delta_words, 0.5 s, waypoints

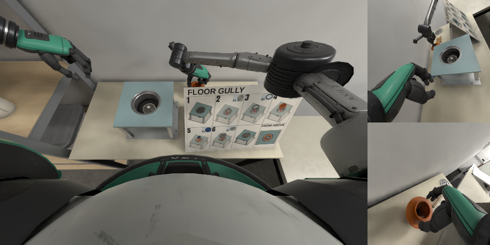R 69 482 455, 0 100 0, 91 0 42, 67, tips 15 6 124, 23 88 126, 6 88 125, -10 40 66, -22 39 59. L -341 298 319, 0 100 0, -87 0 -49, 18, tips 15 -30 125, 24 -63 125, 7 -63 126, -10 -40 66, -22 -39 59. Base. Head 0 62. Camera 572, 0 90 43, 100 0 0

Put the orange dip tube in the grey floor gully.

R left 2 down 21 away 2 tipaway 0 open 1t500500500i500500500r500500500l500500499 L close 1t500500500i500499500m500500500r500500500l500500500 B500500500 E500499
